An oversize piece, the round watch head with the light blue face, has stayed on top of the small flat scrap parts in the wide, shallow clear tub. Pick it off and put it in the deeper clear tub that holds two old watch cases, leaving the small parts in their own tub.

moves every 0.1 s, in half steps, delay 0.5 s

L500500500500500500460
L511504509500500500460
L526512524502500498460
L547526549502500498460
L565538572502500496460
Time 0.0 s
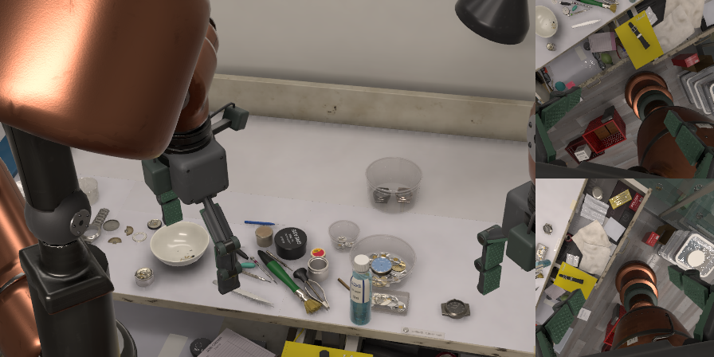C539 R569692414500600500552500415138e588653335 L474695455499600500553500415138e393654478

L580546589502500496460
L588552597504500494460
L592554598504498494460
L592556596506498494462
L592556596506498494500
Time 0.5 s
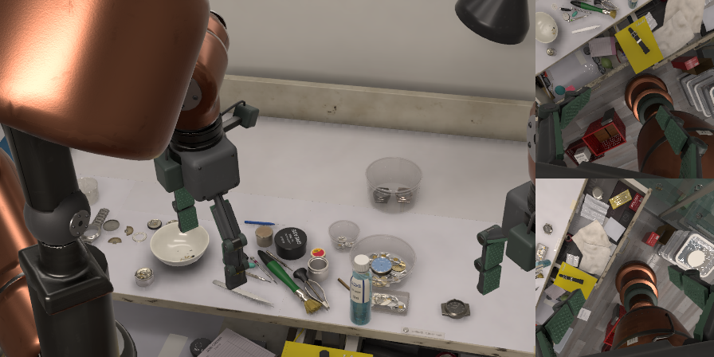C539 R569692414500600500552500415138e588653335 L479697460500600501553501415110e396655481

L592556598508500494500
L594554600508500494500
L594552600508500494500e566544526
L594550598505500492500e567544522
L592548598505500492500e569540518
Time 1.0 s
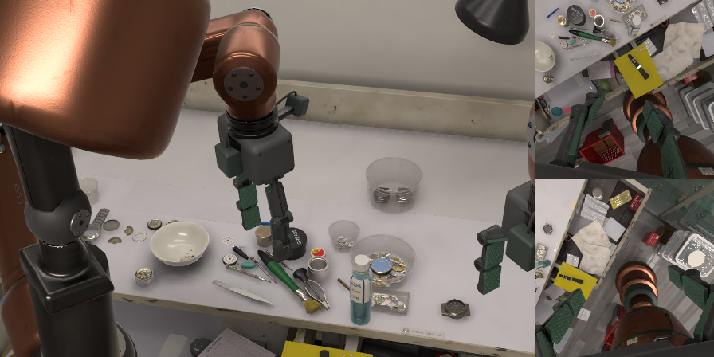C539 R569692414500600500552500415138e588653335 L496708480503600501553500415065e410667493

L592550598505500492500e571542516
L594554600507498492500
L592566598
R500500498 L586580593508498494500
L577594583506500494500
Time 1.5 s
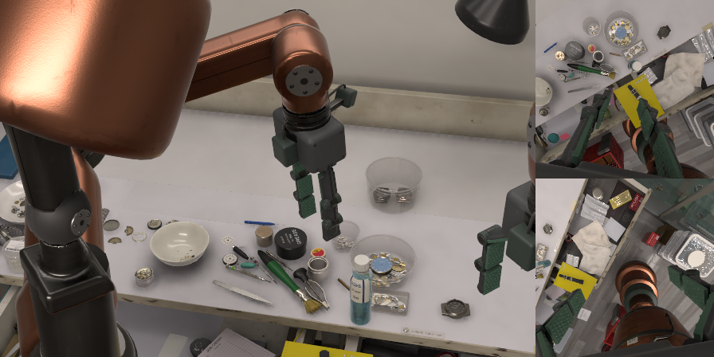C539 R569692414500600500552500415138e588653335 L513718498506600504553500415049e425678499

L564608570506500494500
L550618555506500494500
L535622540
L522610525506500496500
L511590513
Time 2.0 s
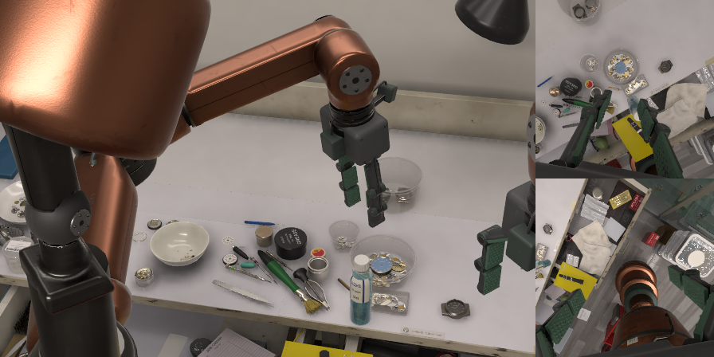C539 R569692414500600500552499415138e588653335 L534732520510599506554500416049e441687502

L504560506
hold
hold
L500502500
hold
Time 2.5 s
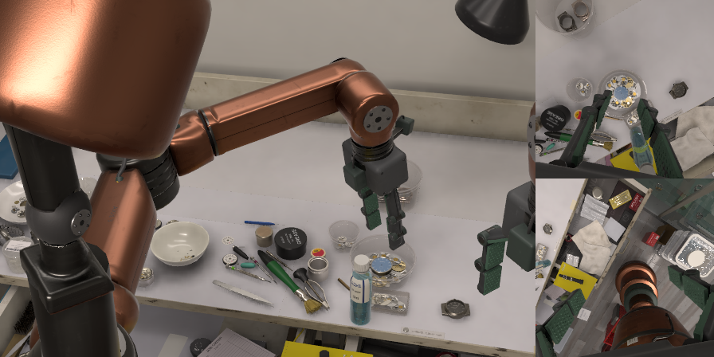C539 R569692414500600500552500415138e588653335 L542753529513599508554500416049e449697502

hold
L498518502
L498536502
L498552504
L500556504
L500548502
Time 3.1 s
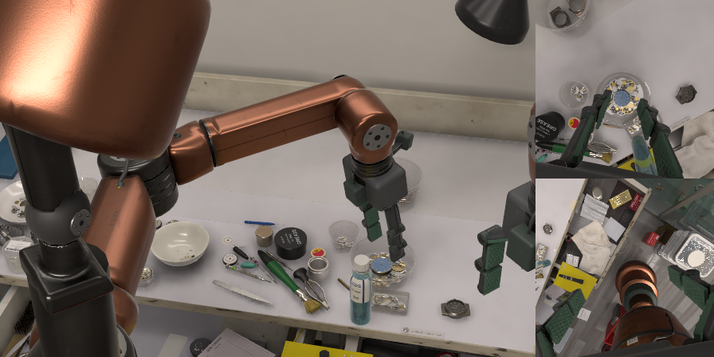C539 R569692414500600500552500415138e588653335 L543761530514599509554501416049e448701502

L500536500
L498522500
hold
hold
hold
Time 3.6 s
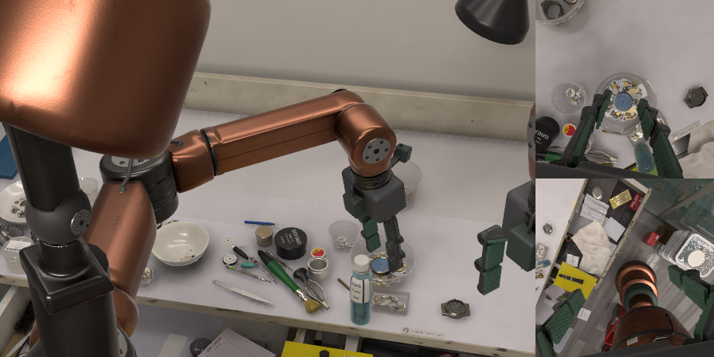C539 R569692414500600500552500415138e588653335 L542769531514599509554500416049e448704502

hold
hold
hold
L500496498
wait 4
L500500500500500500477
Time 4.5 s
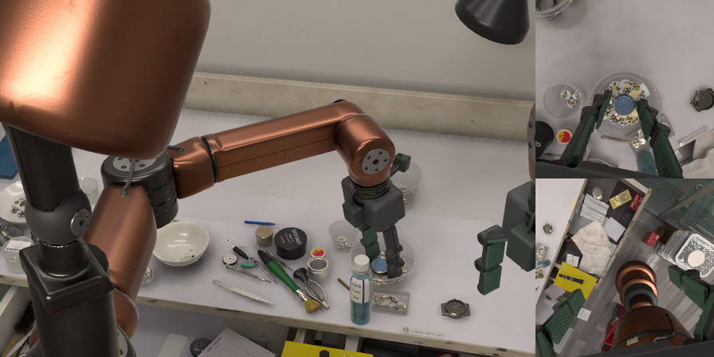C539 R569692414500600500552500415138e588653335 L542773531514599509554501416049e448706501

hold
hold
hold
hold
hold
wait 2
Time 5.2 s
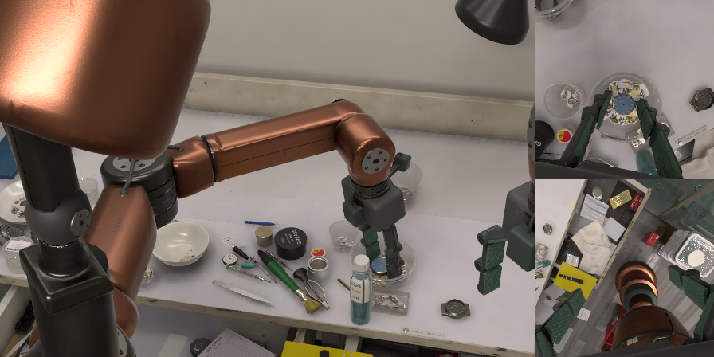C539 R569692414500600500552500415138e588653335 L542773531514599509554501416045e448706501

L500490498
L498476498
L498450500
L498424502
L503410518500494500500
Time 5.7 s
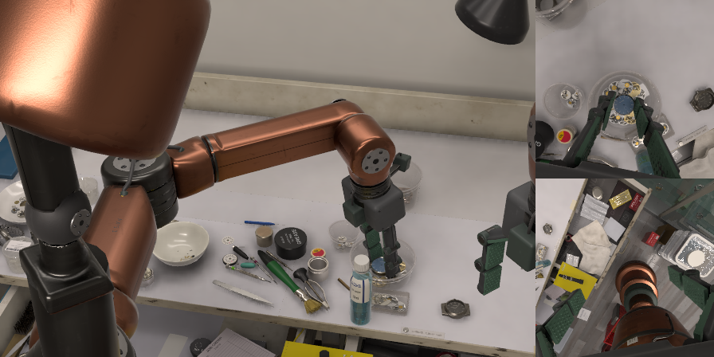C539 R569692414500600500552500415138e588653335 L542773531514599509554501416035e448706501

L509408544502486498500
L515424573504474496500
L520446597508466494500
L523468611511460491500
L523484617513456491500
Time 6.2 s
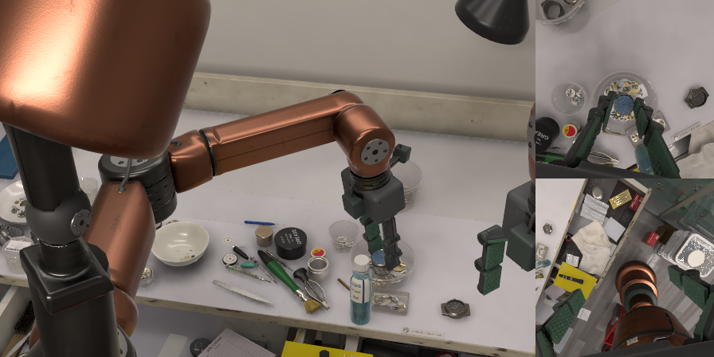C539 R569692414500600500552500415138e588653335 L542766531514599510554501416035e448703502

L523492619513452491500
L523496617513450491500
L525500615513452491500
L525504611513456491500
L522510595514462493500
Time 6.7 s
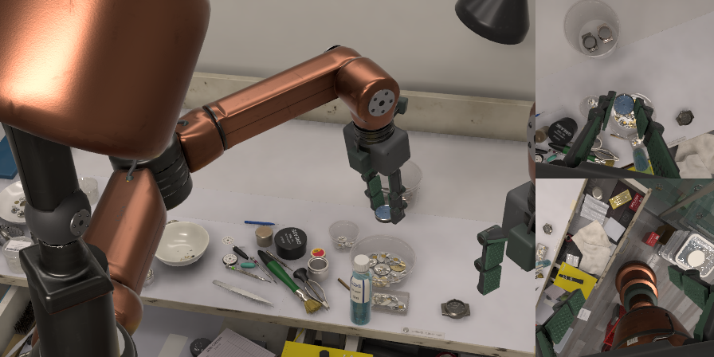C539 R569692414500600500552499415138e588653335 L544753543515598513565500424035e454697502

L517514573512472495500
L511514545510480497500
L505510524
hold
hold
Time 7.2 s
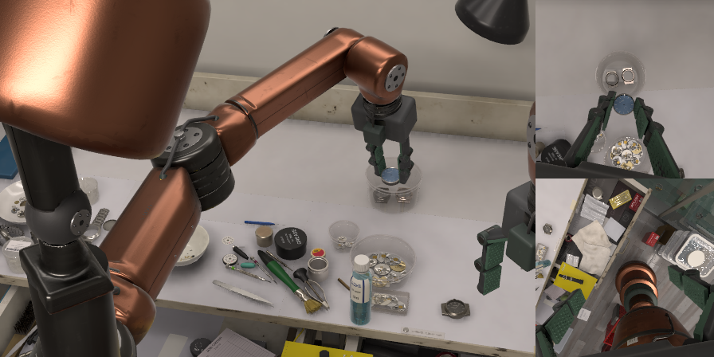C539 R569692414500600500552499415138e588653335 L549751567514596525586500449035e471695498

hold
hold
L502518502
L502538504
L504558504
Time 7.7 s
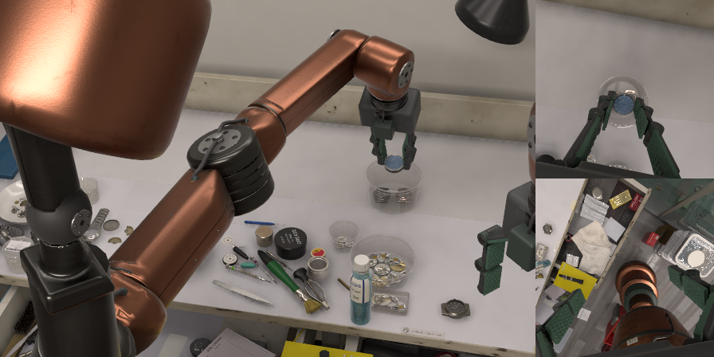C539 R569692414500600500552499415138e588653335 L551754578512594532593500464035e483693494

L502566506
L500564502
L498554502
L498542498
L498530498
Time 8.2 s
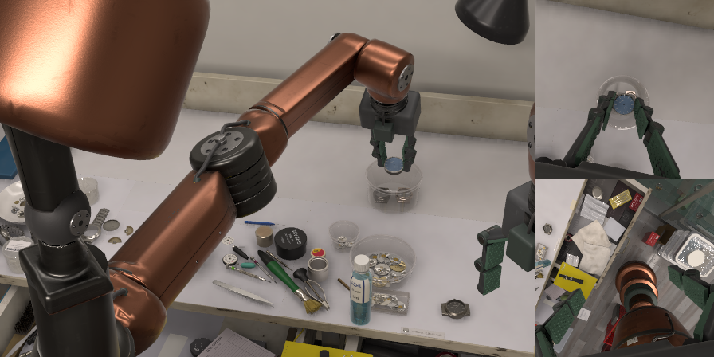C539 R569692414500600500552500415138e588653335 L552756579512594532593500465035e484694493

hold
L500506500
hold
hold
hold
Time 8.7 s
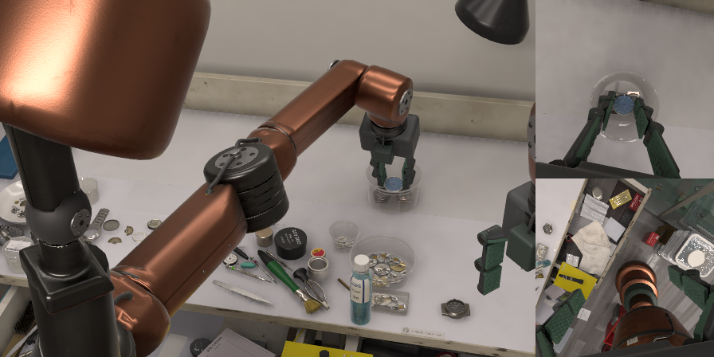C539 R569692414500600500552500415138e588653335 L552768580512594532593500465035e488699491

hold
hold
L500502498500500500514
L500502498500500500508
hold
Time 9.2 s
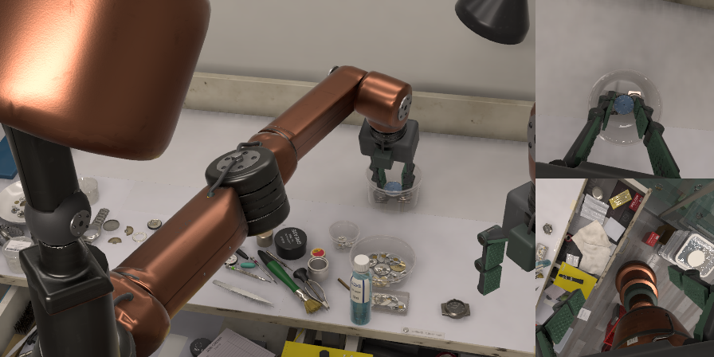C539 R569692414500600500552500415138e588653335 L552770580512594532593500465035e488700491

hold
L498496500
L500486500
L500470500
L500444498
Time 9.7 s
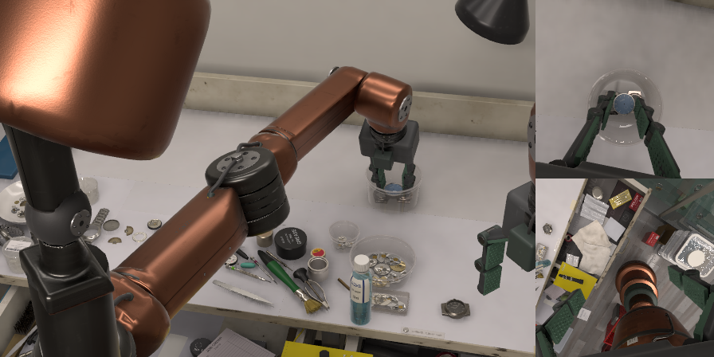C539 R569692414500600500552500415138e588653335 L552771579512594532593500464037e488700491

L498420498
L496400492
L493388484
L488392469
L483402455
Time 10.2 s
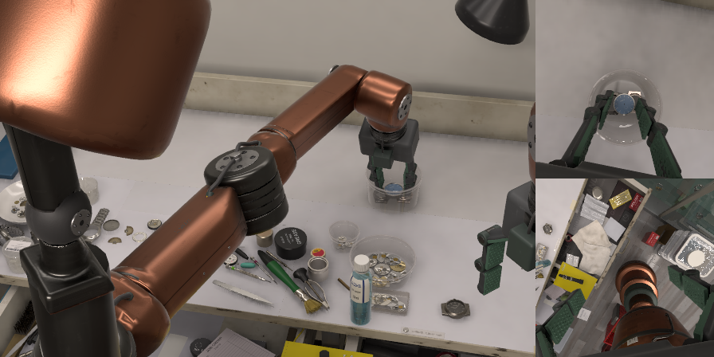C539 R569692414500600500552500415138e588653335 L552769580512594532593500465043e487700491

L479426451
L481448457e443492518
L488472471
hold
L498496494
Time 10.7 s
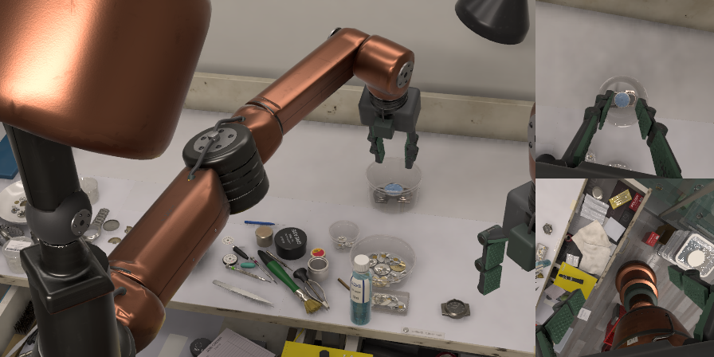C539 R569692414500600500552500415138e588653335 L551750578512594533594500465043e479692495

hold
hold
hold
hold
hold
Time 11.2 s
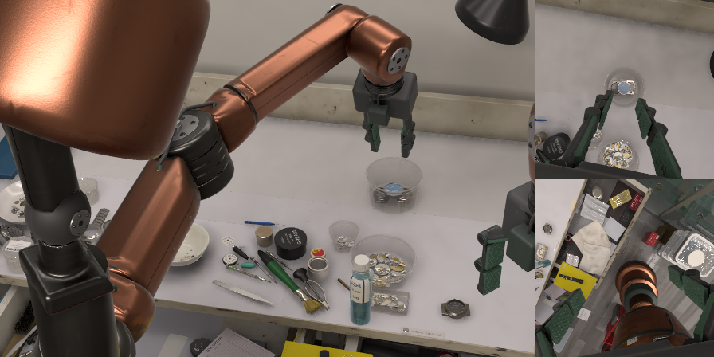C539 R569692414500600500552500415138e588653335 L548740570512594533593501465043e468690499

hold
hold
hold
hold
hold
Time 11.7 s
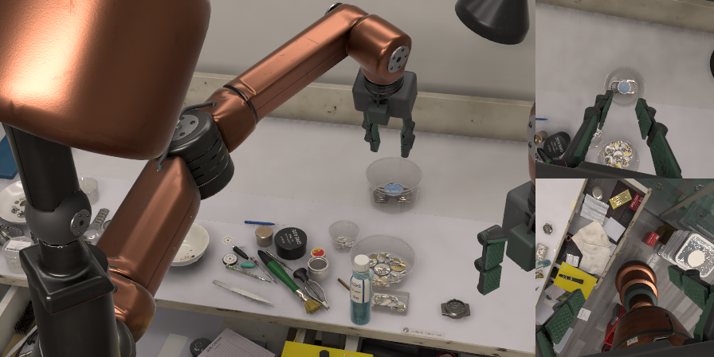C539 R569692414500600500552500415138e588653335 L548740570512594532594500465043e468690499

hold
hold
hold
hold
hold
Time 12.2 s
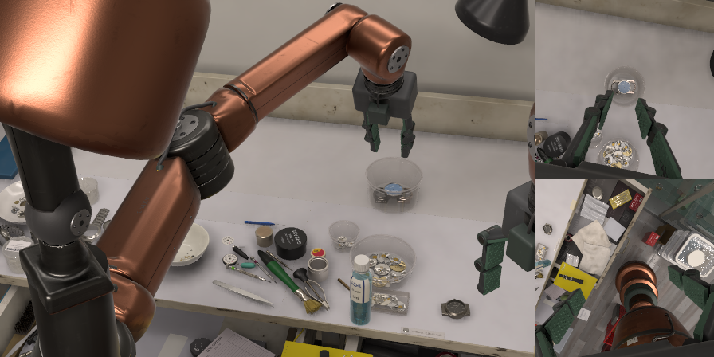C539 R569692414500600500552500415138e588653335 L548740570512594532594500465043e469690499

done
